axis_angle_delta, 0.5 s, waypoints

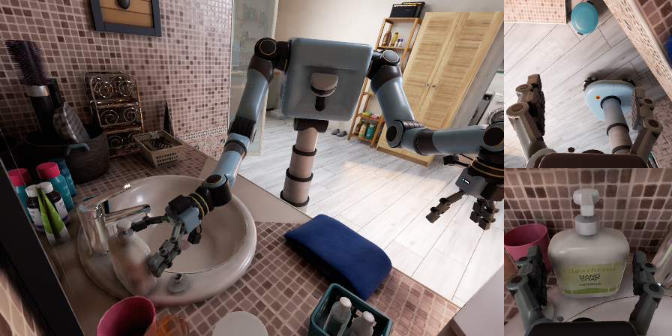R 739 -506 75, 77 -62 -18, -63 -78 0, 104. L 615 241 104, -1 0 -100, 0 -100 0, 104. Camera 1065 -303 458, -88 4 -47, 0 100 9

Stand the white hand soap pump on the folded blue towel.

right position: 0.3 -0.1 0.0; rotation: 0.74 0.45 0.51 0.2
left position: 0.0 0.0 0.0
